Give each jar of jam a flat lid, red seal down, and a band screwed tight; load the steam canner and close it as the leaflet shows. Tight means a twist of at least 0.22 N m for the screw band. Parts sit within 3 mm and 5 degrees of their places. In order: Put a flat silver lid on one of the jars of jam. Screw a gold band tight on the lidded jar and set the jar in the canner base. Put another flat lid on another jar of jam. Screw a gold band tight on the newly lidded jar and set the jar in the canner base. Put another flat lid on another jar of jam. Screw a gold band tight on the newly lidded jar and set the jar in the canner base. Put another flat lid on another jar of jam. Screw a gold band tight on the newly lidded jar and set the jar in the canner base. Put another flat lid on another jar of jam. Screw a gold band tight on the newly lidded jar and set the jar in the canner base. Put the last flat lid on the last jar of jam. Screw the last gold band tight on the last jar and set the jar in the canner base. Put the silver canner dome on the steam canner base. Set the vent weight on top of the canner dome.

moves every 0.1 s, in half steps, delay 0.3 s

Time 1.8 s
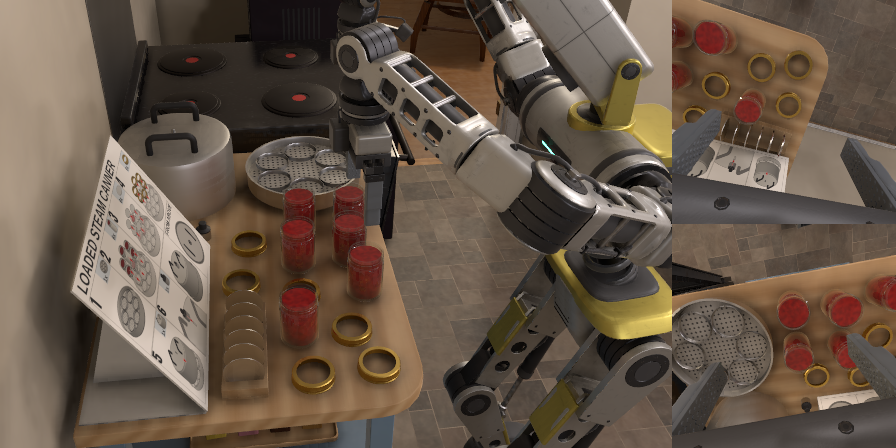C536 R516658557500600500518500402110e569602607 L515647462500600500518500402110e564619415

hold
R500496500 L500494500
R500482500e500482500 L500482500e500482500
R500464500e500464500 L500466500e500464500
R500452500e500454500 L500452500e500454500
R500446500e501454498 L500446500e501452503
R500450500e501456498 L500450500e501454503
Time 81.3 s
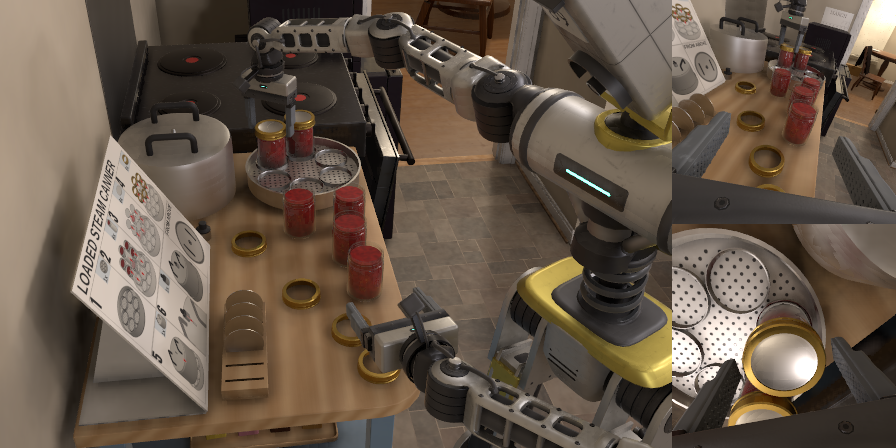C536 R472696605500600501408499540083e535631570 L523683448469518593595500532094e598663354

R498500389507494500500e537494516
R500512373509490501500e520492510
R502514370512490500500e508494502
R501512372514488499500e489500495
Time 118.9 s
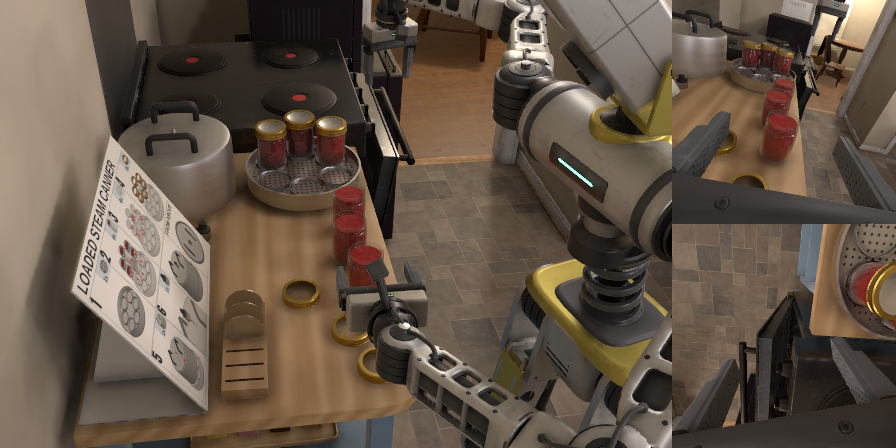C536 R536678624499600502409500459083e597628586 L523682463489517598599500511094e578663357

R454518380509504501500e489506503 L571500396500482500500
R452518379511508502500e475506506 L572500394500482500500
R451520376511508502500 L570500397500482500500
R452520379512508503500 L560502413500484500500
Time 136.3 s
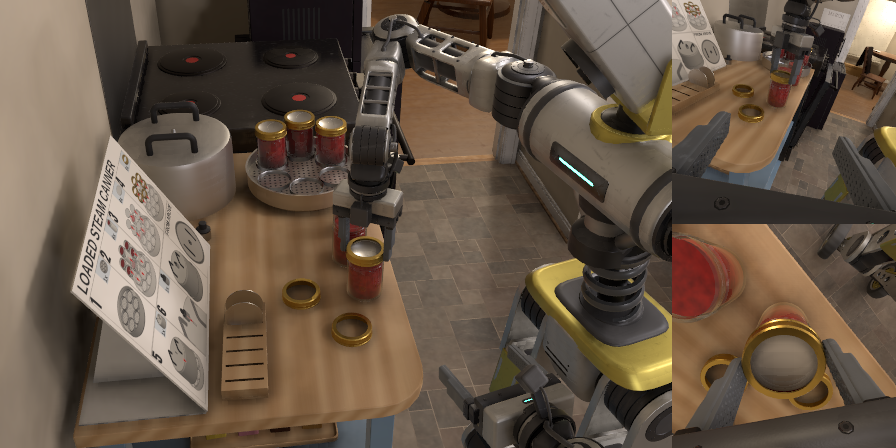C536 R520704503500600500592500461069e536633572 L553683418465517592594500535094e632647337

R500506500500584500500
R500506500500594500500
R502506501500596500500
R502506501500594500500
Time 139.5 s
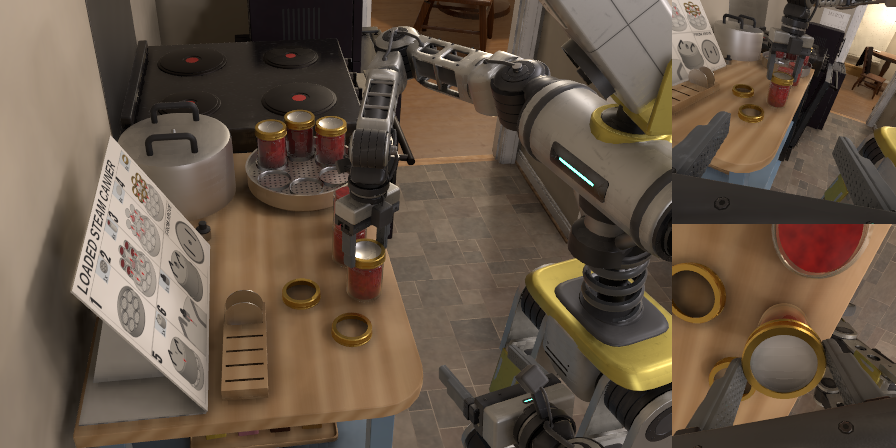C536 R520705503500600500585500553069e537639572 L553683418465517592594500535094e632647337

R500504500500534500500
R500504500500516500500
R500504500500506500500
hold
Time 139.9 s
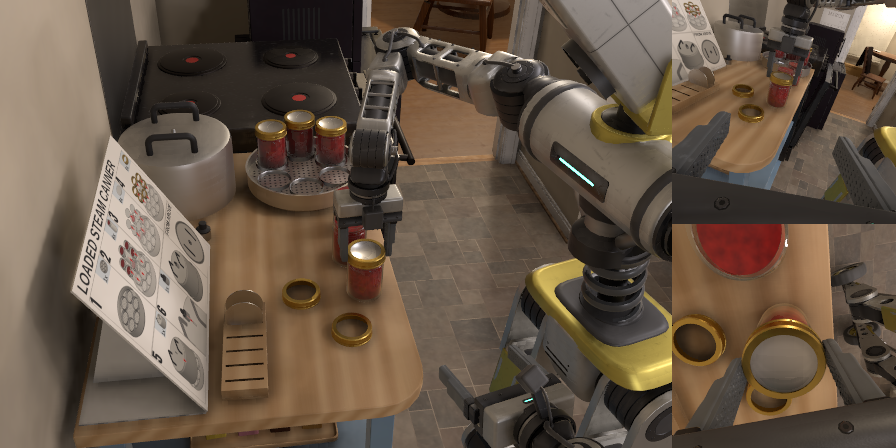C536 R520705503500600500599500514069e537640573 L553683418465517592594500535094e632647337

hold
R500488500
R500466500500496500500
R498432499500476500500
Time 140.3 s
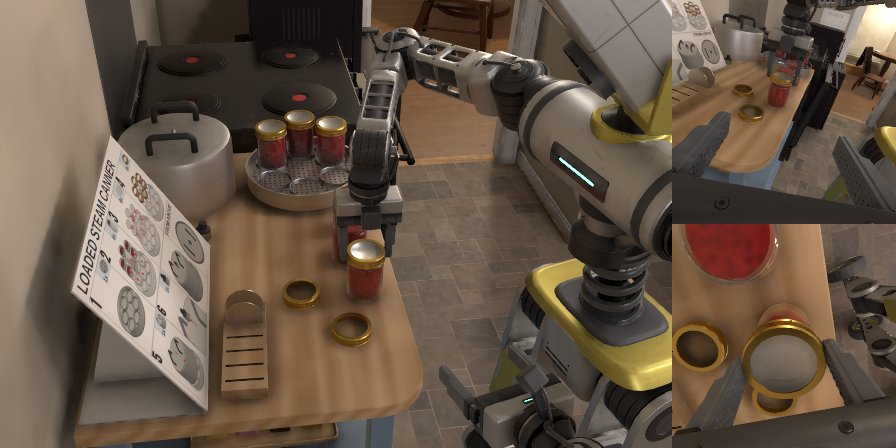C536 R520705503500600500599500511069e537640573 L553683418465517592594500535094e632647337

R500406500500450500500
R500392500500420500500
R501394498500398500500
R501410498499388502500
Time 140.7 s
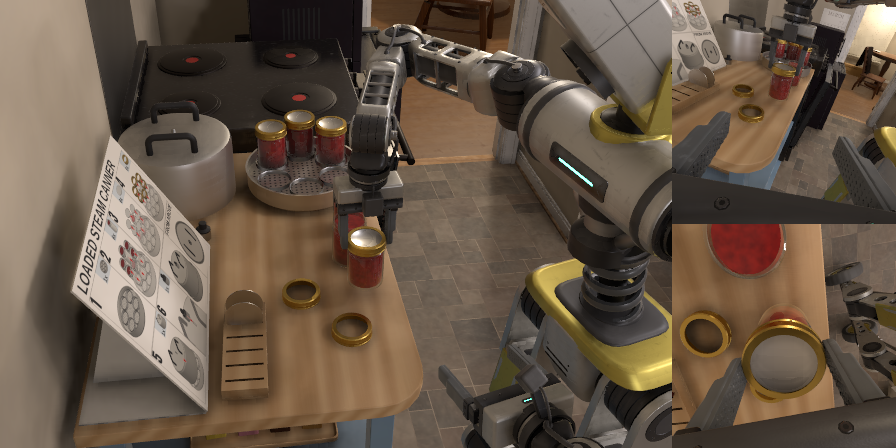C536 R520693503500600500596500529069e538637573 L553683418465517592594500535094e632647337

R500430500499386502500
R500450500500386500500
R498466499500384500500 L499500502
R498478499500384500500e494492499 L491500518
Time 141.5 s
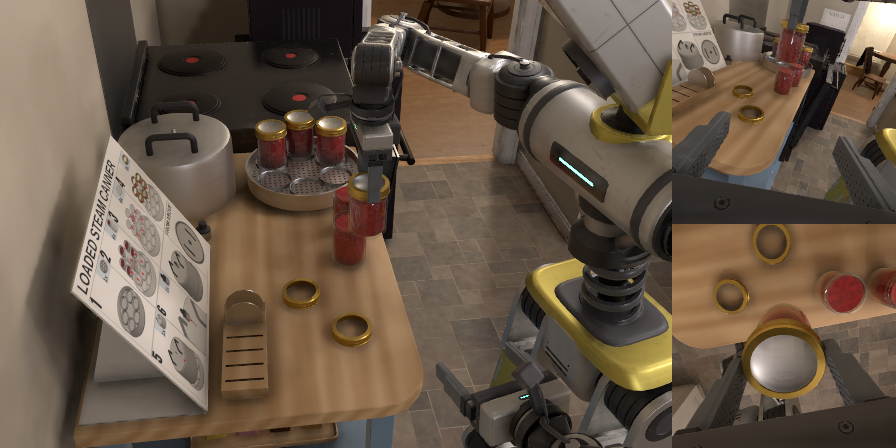C536 R520669503500600500465500594069e535632571 L551683422465517592594500535094e629650337

R500498500500386500500 L454500617
R500498500499386502500 L454498622
R500498500500386500500 L454498622
R499498502500386500500e499496502 L454500622
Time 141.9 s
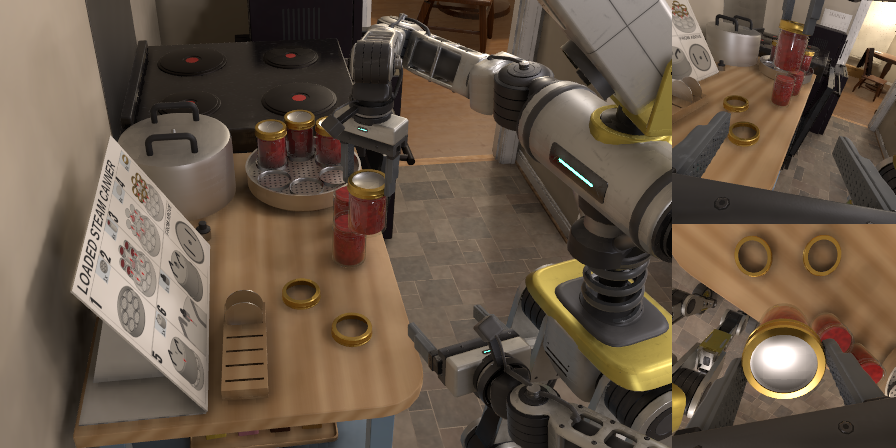C536 R520669503500600500407500536069e535633571 L542683445465517592594500535094e608659341

R500498500498386499500 L454502622
R500496500498386499500 L453502619
R500496500500386500500 L454502613
R501498498500384500500 L461500598498498499500
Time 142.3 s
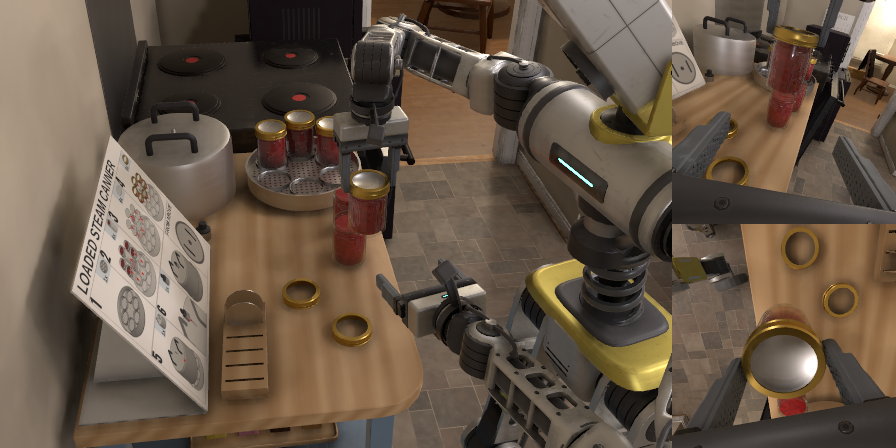C536 R520669503500600500411500455069e535633571 L533683471465517592594500535094e577658355

R501498498500384500500 L466500582
R502496501500386500500 L471502571
R502496501500388500500e501496503 L472502565
R500498500500400500500 L478500552
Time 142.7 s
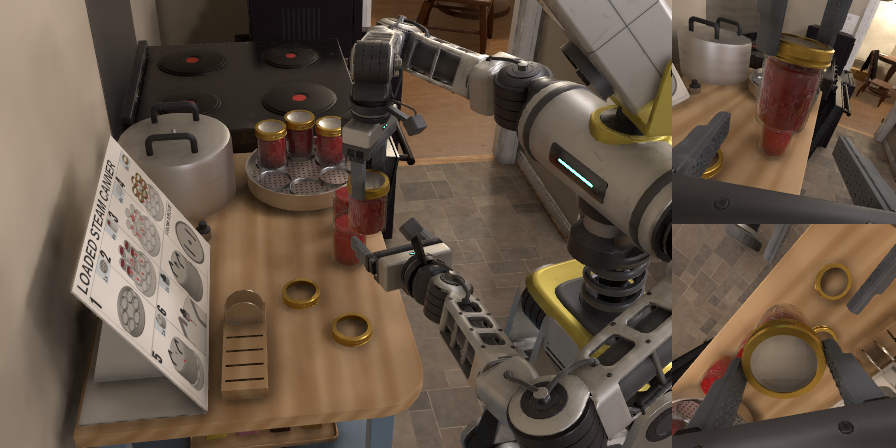C536 R520669503500600500475500403069e534634571 L524683493465517592594500535094e560656374

R500498500500416500500 L483500539
R501498498500440500500 L490500524
R501498498500462500500 L493500515
R500498500500480500500
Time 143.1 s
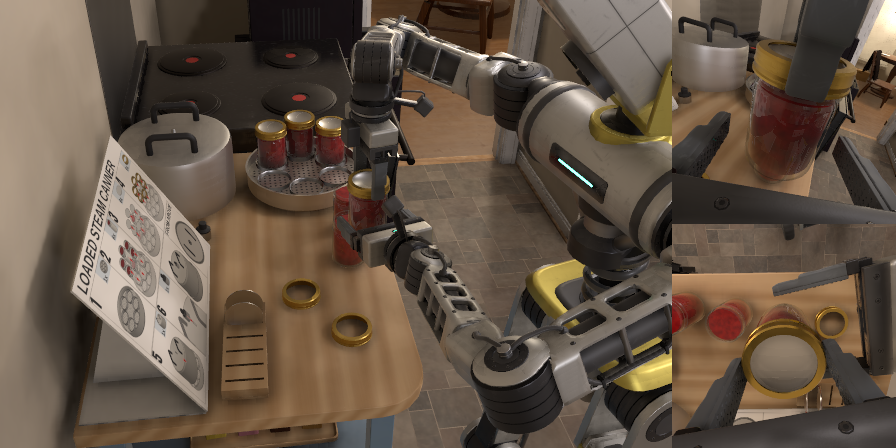C536 R520669503500600500546500411069e534634571 L520683504465518592593500536094e554656385

hold
R500496500
hold
L500500500500500500468
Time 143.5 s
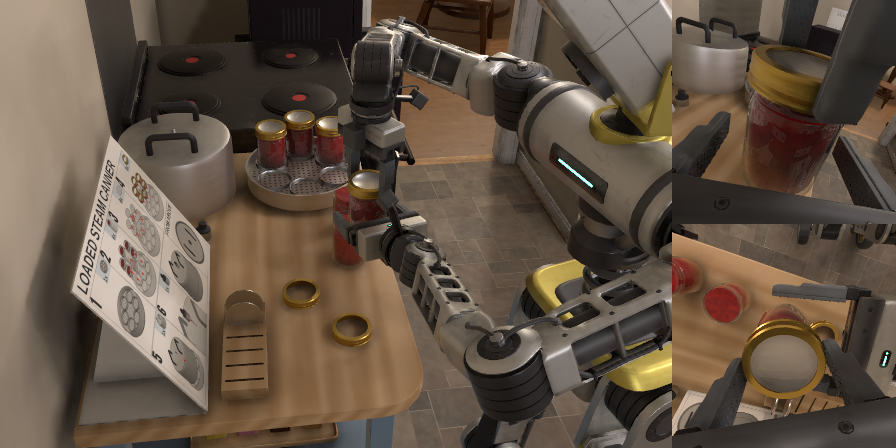C536 R520669503500600500562500421069e534634571 L519683506465518592593500536094e554655387

hold
hold
hold
hold
L500500500500500500496
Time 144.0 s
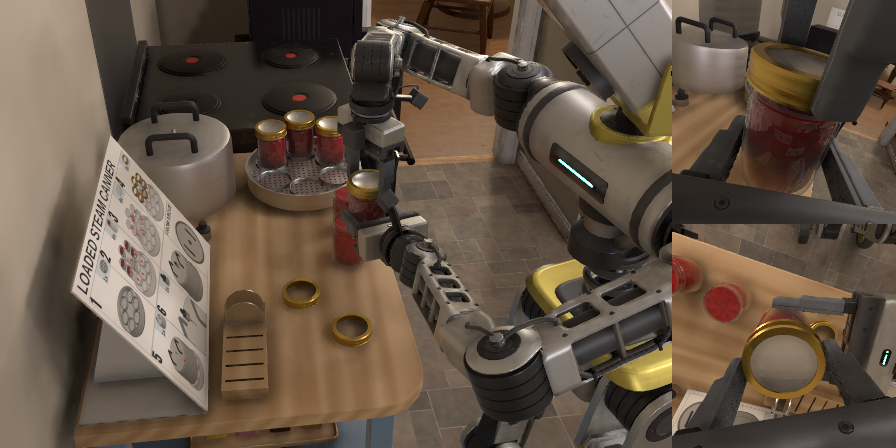C536 R520668503500600500562500421069e534634571 L519683506465518592593500536065e554655387

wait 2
R502498501500504500500
R502498501500522500500
R500498500500546500500
R500498500500576500500
R500498500500598500500
R503498499500608500500
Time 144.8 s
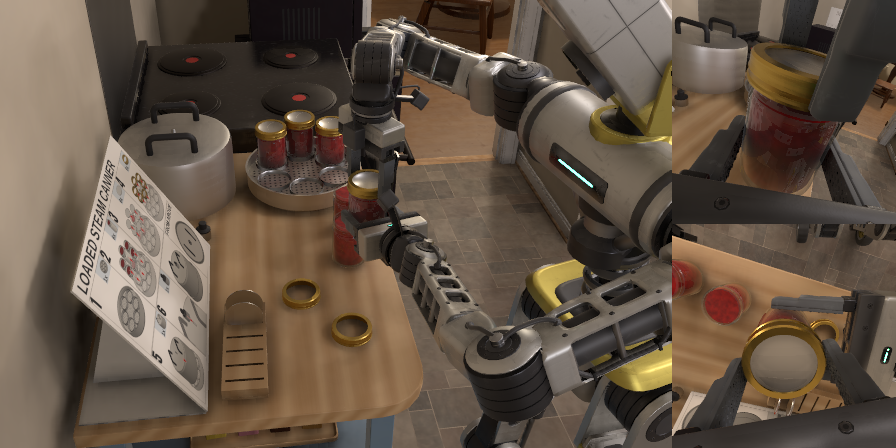C536 R520669503500600500552500415069e534634571 L519683506465518592594500535065e554655388

R503498499500610500500
R501498498500610500500e501492503
R500498500500610500500 L498500499
R500498500500612500500
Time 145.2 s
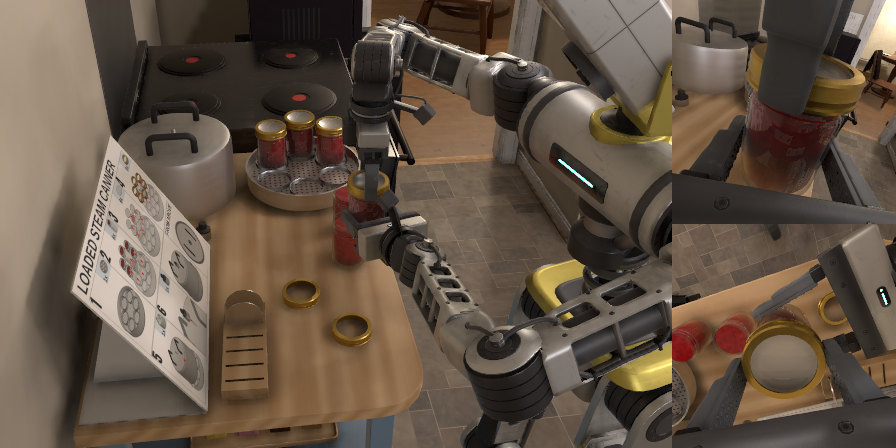C536 R520669503500600500484500401069e534634571 L519683506465518592593500535065e554656387

R502500501500612500500
R503498499500610500500
R503498499500610500500
R501498498500610500500
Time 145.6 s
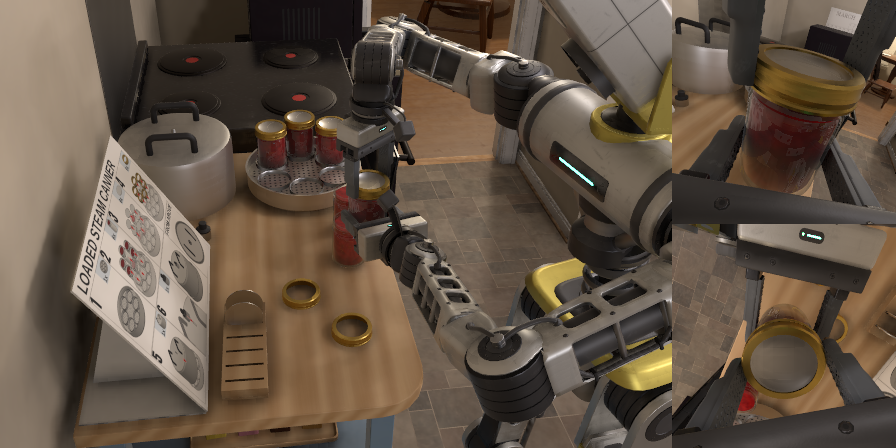C536 R520669503500600500417500444069e535633571 L519683506465518592593500536065e554656387

R500498500498610499500
R500498500498612499500
R500498500500612500500 L498500499
R500498500503602499500e497492501
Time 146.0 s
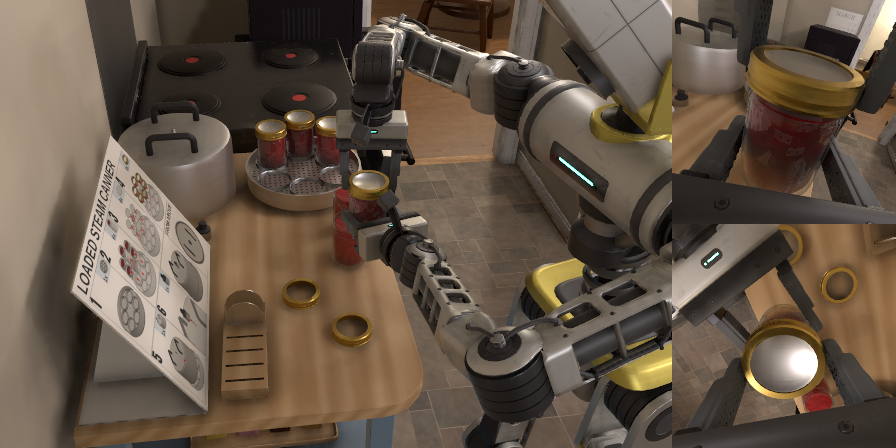C536 R520669503500600500402500520069e535633571 L519683506466518592594500535065e554656387

R500498500500586500500
R500498500500564500500
R499498502499542497500
R501498498499522497500
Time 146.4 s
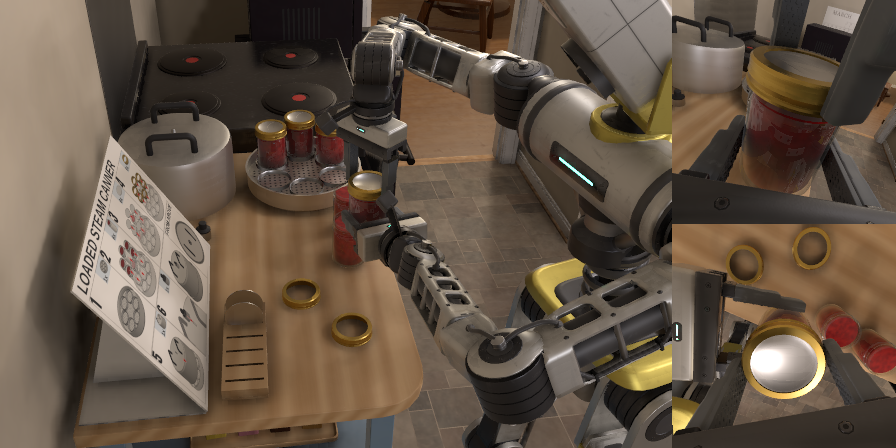C536 R520669503500600500442500581069e535632571 L519683506467518593594500534065e554656387

R500498500500510500500
hold
hold
L498498499500496500529
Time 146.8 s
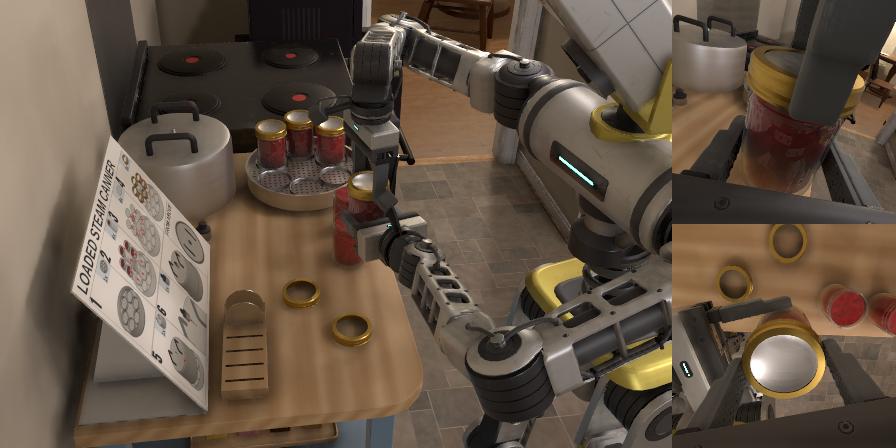C536 R520669503501600499463501593069e535632571 L519683506466518592594499534065e554656387

hold
hold
hold
L504502498
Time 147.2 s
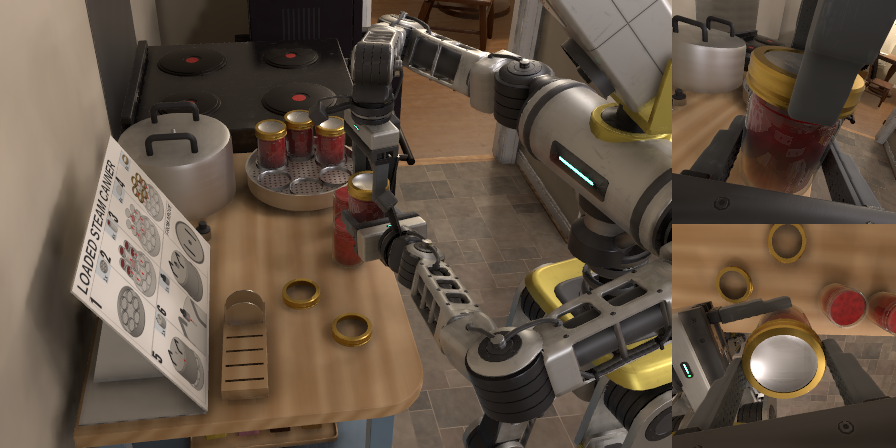C536 R520669503500600500464501593069e535632571 L519683506465518592594499535091e554655387

R501496498500498500500 L509502482
L516502458
L530500424
R499498502 L544500398
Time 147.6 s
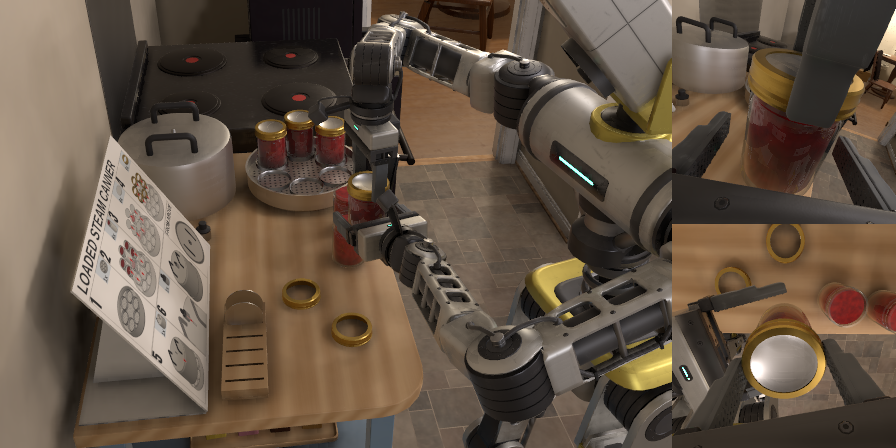C536 R520669503500600500465500594069e535632571 L519683506465518592593499536094e554655386

R492498516500498500500 L551500386
R481496535500494500500 L553500382502500501500
R464494562502480501500 L557500380
R452494586502462501500 L560500382499500502500
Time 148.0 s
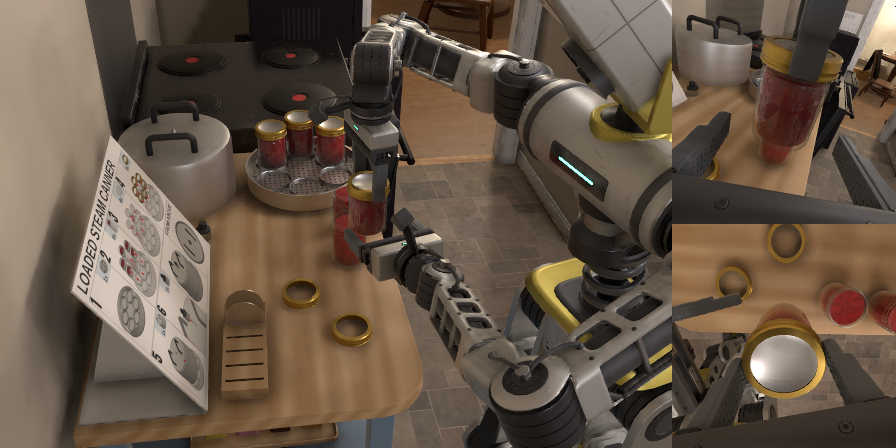C536 R520669503501600500464501593069e536632572 L526683488464518592593500536094e565656367

R447494599500442500500 L553500399
R443494604500428500500 L543500418502500501500
R441494604502420501500e544498520 L531500442
R443494604502416501500e533500515 L522500457500500500500
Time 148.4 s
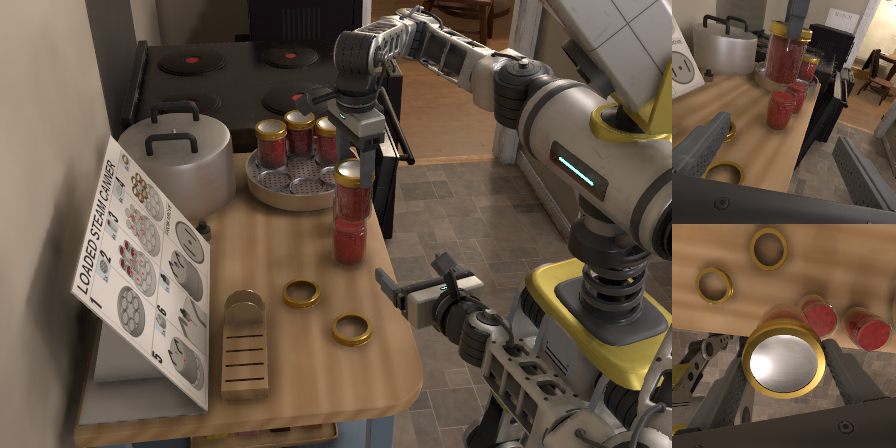C536 R512669518501600500446500584069e548630580 L538683463463518591593500537094e589658347

R442496605502414501500e523500509 L514500473
R440496609502412501500e510498506 L508500484
R438494610502412501500e498502499 L505500491
R436492608502412501500
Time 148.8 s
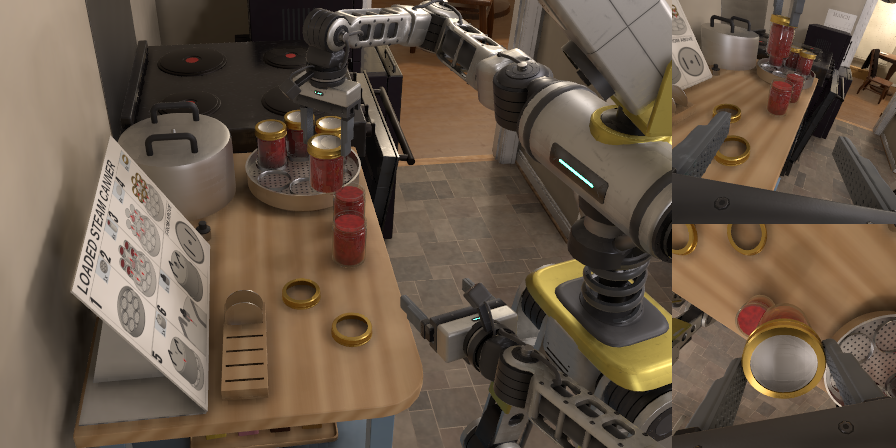C536 R500668540500600500408500540069e556629583 L544683451463517591593501537094e604659342

R438494605502414501500
R441496604503420499500
R450500589503440499500
R460504569500462500500
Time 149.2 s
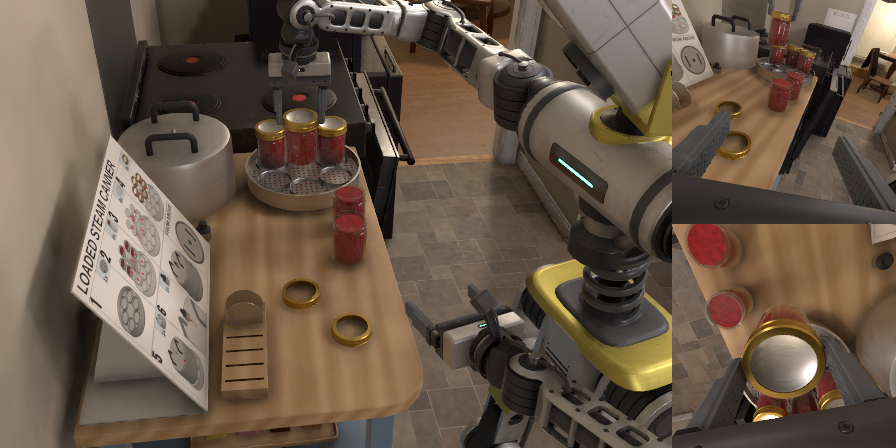C536 R487668564499600501403500477069e554630582 L545683450463517591593501537094e606659341

R471506548500480500500
R478508531502490501500
R486506519
R491502511
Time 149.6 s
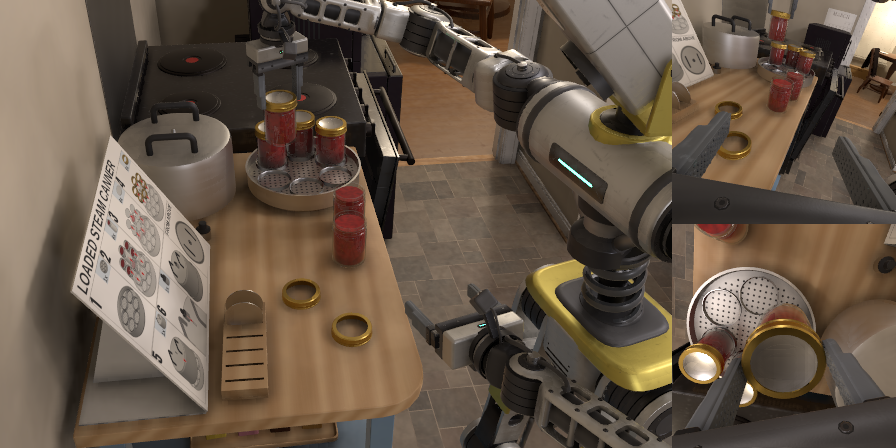C536 R477668582500600501418500443069e547631579 L544683450463517591593501537094e606659341

R495500504
R497498501
hold
hold
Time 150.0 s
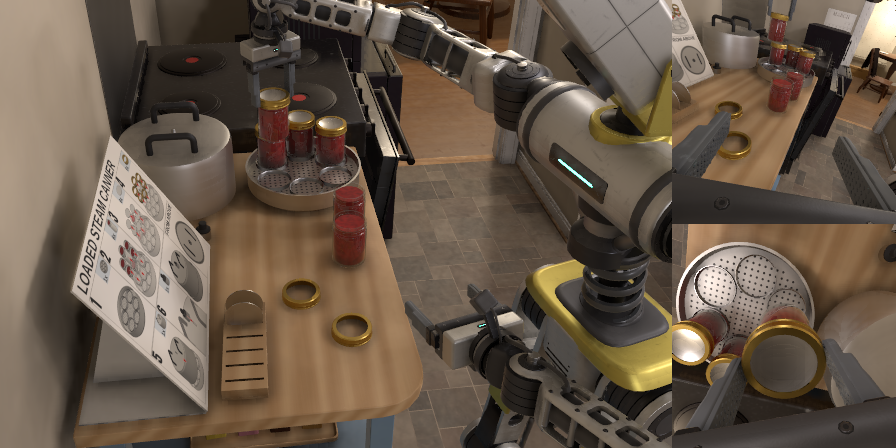C536 R475670586499600502420500440069e545632578 L544683450463517591593501537094e606660341

hold
hold
R501496498
R501494498
hold
R501496498
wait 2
